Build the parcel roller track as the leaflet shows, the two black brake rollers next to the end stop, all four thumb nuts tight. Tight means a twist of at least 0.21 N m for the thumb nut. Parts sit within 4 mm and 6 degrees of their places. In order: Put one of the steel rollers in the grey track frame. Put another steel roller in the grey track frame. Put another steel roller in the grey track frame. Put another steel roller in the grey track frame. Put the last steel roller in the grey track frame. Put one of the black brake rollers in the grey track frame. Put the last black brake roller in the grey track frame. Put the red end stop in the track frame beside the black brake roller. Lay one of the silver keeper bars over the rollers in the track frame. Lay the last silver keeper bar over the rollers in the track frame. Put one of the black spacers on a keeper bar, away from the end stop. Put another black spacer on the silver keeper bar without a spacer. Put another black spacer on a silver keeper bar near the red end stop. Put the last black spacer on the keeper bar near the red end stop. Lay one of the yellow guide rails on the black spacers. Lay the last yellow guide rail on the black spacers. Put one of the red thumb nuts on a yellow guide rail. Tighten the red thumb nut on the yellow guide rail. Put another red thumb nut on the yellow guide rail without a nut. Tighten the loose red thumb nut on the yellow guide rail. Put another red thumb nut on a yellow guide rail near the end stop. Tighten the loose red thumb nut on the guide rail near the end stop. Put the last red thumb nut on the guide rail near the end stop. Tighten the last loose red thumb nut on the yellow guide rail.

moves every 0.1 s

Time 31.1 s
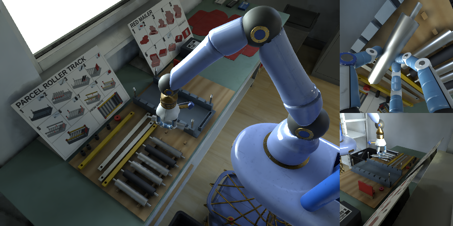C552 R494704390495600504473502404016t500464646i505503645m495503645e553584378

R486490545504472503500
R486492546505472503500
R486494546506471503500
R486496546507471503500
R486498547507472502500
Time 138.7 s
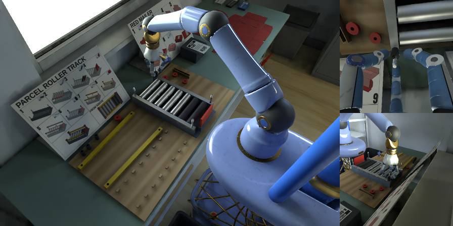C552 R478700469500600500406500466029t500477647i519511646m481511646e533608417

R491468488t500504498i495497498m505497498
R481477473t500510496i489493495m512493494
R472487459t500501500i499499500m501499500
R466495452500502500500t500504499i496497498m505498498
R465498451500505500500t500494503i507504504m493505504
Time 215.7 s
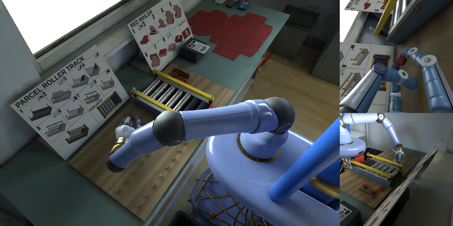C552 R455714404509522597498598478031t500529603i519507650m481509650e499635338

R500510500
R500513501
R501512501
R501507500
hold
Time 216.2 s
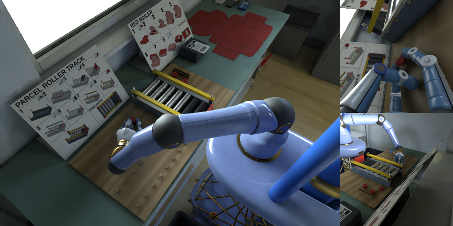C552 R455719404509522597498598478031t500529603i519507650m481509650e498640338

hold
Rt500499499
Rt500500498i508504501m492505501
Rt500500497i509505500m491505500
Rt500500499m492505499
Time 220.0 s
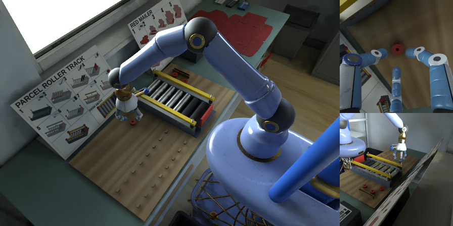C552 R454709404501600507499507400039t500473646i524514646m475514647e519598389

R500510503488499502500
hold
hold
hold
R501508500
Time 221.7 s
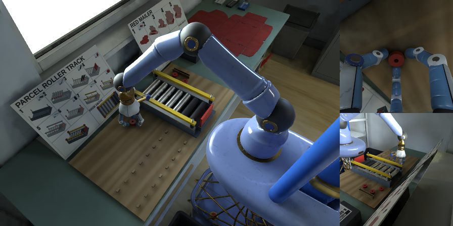C552 R454721404500600500499500400034t500475647i522513646m478513647e517606397

Rt500505500i496498500m505497500
Rt500505500i496498500m505497500
Rt500504500i496498500
Rt500503499i496498499m504497498
Rt500509495i488493494m513492493
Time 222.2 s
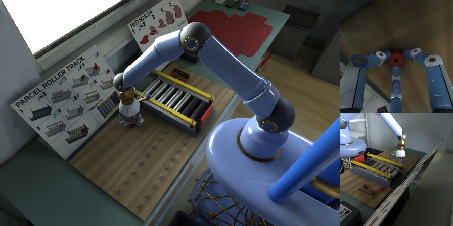C552 R454720404500600500499500400025t500480647i519511647m482510647e517606397

R500499500t500514493i482489490m519489489
R500490501500499500500t500512494i485491491m516491491
R500481501i485491492m516490491
R501476502500498500500t500513494i484491491
R501478503500496500500t500514494m517489490
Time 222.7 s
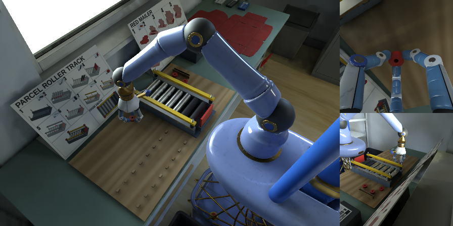C552 R455713405500600500502500400023t500480646i517510646m484510646e519602396

R500486503
R500495501i484490491
hold
hold
R500489503500498500500
R500477507500495500500
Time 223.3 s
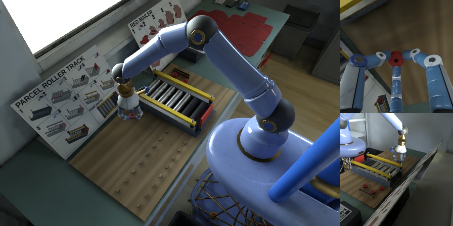C552 R454709406500600500505500400023t500480646i517510646m484510646e521600396

R501466516500486499500
R501462524499477499500i485491492m516489491
R501464534499470499500
R502469540499466500500
R502477543500469500500
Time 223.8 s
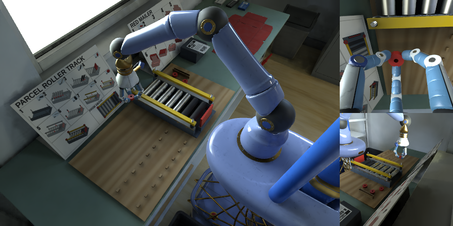C552 R455691420500600500546500411023t500480646i517510646m484510646e528597403

R502485543500475500500
R502497534500486499500
R501507523
R500507511
R500502504
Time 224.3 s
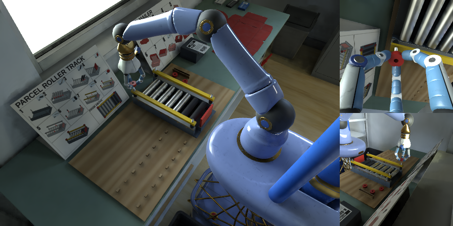C552 R456689435501600500565499424023t500480646i517510646m484510646e529603409

R501500500
hold
R500501500
R500506499
R500511499
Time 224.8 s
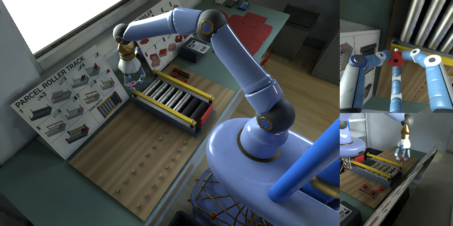C552 R456690435501600500565500424023t500480646i517510646m484510646e529603410

R500512499
R500510500i486490492m515489491
R501505500
hold
R500500500
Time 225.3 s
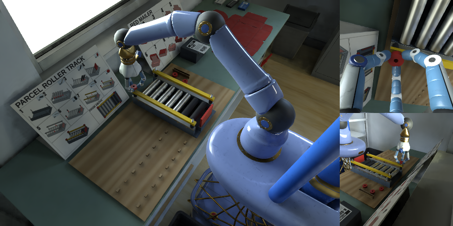C552 R456695435501600500565500424023t500480646i517510646m484510646e528605410

hold
hold
R500503500
R500507500500501501500
R500506500500511501500
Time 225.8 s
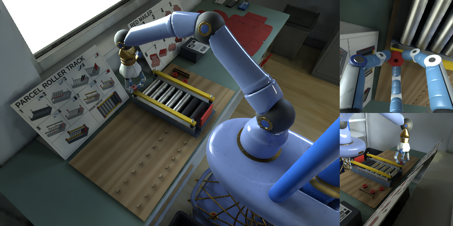C552 R456696435500600500565500424023t500480646i517510646m484510646e528605410

R501502500500523500500
R501501500500539500500m514488492
R500501500500552500500
R500501500501559500500
R500501500501560500500
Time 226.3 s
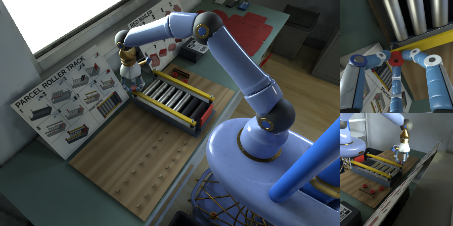C552 R456696435500600500497500400023t500480646i517510646m484510646e526604406

R501501500500560500500
R501501500500560500500
R500501500500560500500
R500501500501560500500t500514493m514487491
R501501500501560500500
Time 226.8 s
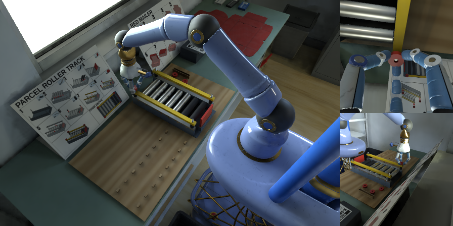C552 R455697435500600500410500456023t500480646i517510645m484510646e522602401

R501501500500559500500
R501500500500559500500
R500500500501560500500t500515493i485489491m515486490
R500501500501560500500
R501501500501559501500
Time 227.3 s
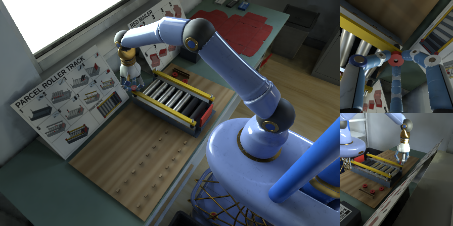C552 R455697435500600500419500559023t500480646i517510645m484509646e518602395

R501500500501559501500
R501500499500559500500
R500500500500559500500
R500500500501559500500
R500500500501559500500
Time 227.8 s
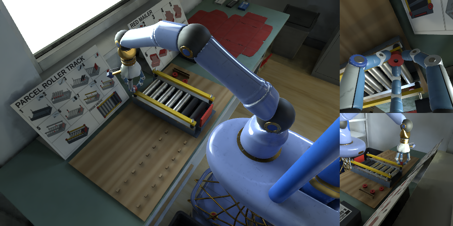C552 R456697435500600500514500599023t500480646i517510645m484509646e515603389

R500500500501559500500
R500500499501559500500
R500500499501559500500
R500500500501559500500
R500500500501559500500
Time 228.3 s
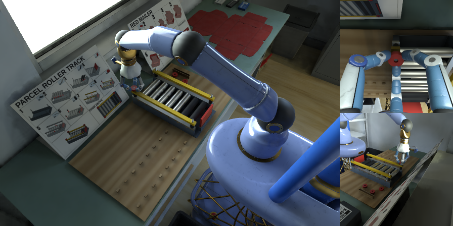C552 R456697435500600499594500534023t500480646i517510645m484509646e511605383

R500500500501559500500
R500500500501558500500
R500500500501549500500
R500500500501539500500
R501501500500535499500e494508490
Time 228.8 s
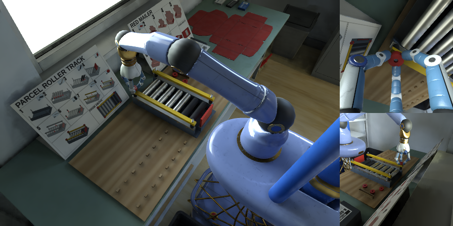C552 R456697435500600500583500444023t500480646i517510645m484509646e508607378

R500500500500527499500e490513487
R500500500500513500500
Rt500516492i486488491
hold
Rm516486489
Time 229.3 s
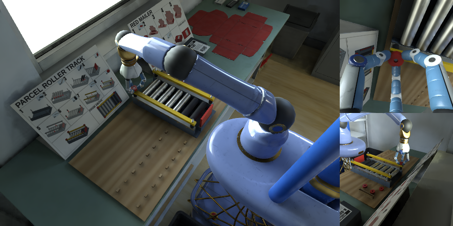C552 R456697435500600500567500426023t500480646i517509645m484509646e506610375

R500500500500499499500t500508496i492494496m508493495
R500499501500498499500t500501500i499500500m500500501
R499499501500495500500t500499500i501501500m499501500
R500500501500491500500t500498500i501500500m499501500
R500500500500482500500i502500499m499500499
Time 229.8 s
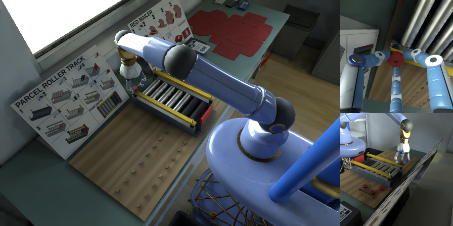C552 R456697435500600500575500433027t500478646i518511646m481511647e506610376

R500500500500470500500t500497500i502500500m498501500
R500499500500458500500t500497500i503501500m497501500
R500500500499448500500i502501500m497502500e505495506
R500500500499443500500t500498500i502501500m497502500
R500500500499442500500
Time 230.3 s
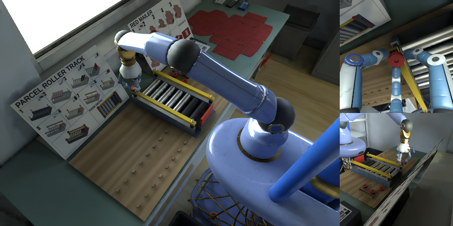C552 R456697435500600500599500514035t500474646i521512646m478512646e508608379

R500499500499442500500i502501501
R500499500499442500500t500499500
R500499499499441500500
R501500499499441500500
R500500500500442500500
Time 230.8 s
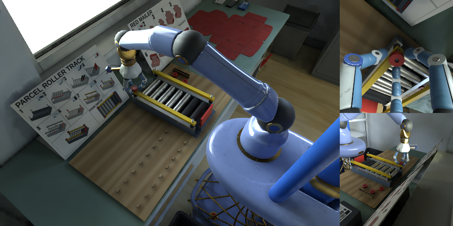C552 R456697435500600500535500594037t500473646i523513647m477513647e512604384

R500500500499442500500
R501500500499441500500
R501500501499441500500
R500499500499442500500
R500499500499442500500
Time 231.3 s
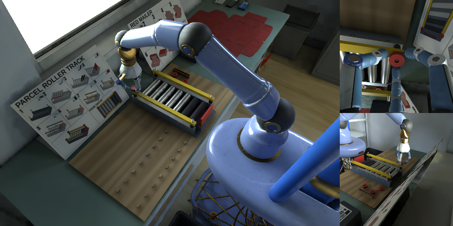C552 R456697435500600500435500576037t500473646i523513647m477513647e516602390

R500500500499442500500e505499508
R500500500499441500500
R500500500500441499500
R501500500500442500500
R500500500499442500500
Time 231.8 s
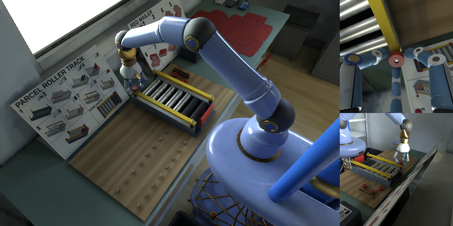C552 R456697435500600500402500479037t500473646i523513647m477513647e519601395

R500499500499442499500
R500500500499442499500
R500500500499441500500
R500500501499441500500
R500500500500442500500
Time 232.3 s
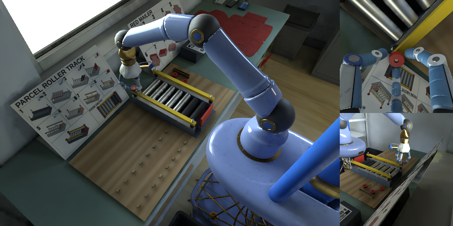C552 R456697435500600500472500404037t500473646i523513647m477513647e523602402

R500500500500442500500
R500499500499442500500
R500499500499454500500
R500500500500477500500
hold
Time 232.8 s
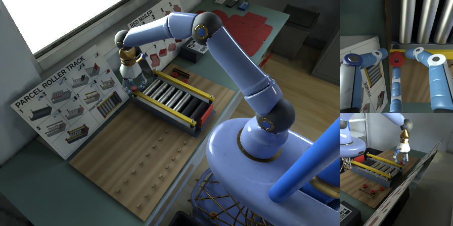C552 R456696435500600500544500410037t500473646i523513647m477513647e526604406

R500500500500500500500
hold
Rt500504500i496498500m504498500
R500500500500502500500
R500500500500505500500t500504500i496498500m504498500
R500500500500510500500t500504500i496497500m504498500
R500500500500519500500t500504500i496498500m504498500
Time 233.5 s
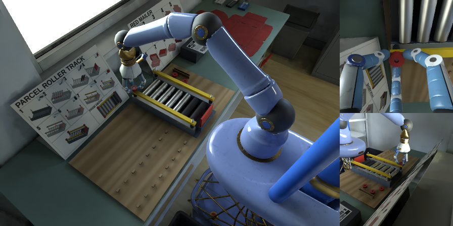C552 R456697435500600500537500407028t500478646i519511647m481511647e525604406

R500500500500530500500t500501500i497499499m503498499
R501500500501542500500t500507497i489495495m510494495
R501500500501551500500t500512494i483491490m516490490
R500500500501557500500t500513494i483491490m517489490
R500499500501559501500t500513494i482492490m518489490
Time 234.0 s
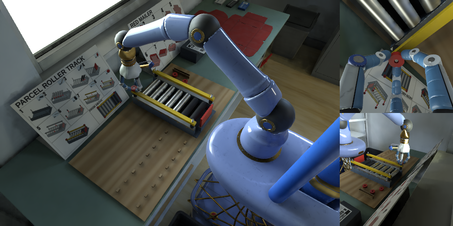C552 R456697435500600500460500408023t500480646i517508646m483511646e523602402

R500499500501559501500t500515493i479491489m519487489
R500499500500559500500i478492488m519487488
R500499500500560500500m519486488
R500499500501560500500
R500499500501559500500
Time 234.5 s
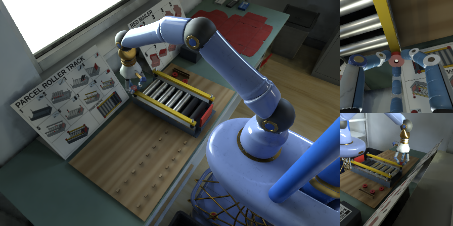C552 R456697435500600500400500493022t500481646i517508646m484510646e519602396

R500499500501559500500i479493489
R500499500501559500500
R500499500501559501500
R501499500501559501500
R501499500501559500500
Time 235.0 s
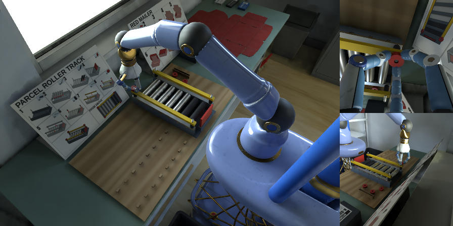C552 R456697435500600500447500585022t500481646i517508646m483510646e516602390

R500499500501559500500
R500499500501559500500t500514493i479494489m518486488e491505486
R500499500501560500500
R500499500501560500500
R501499500501559500500
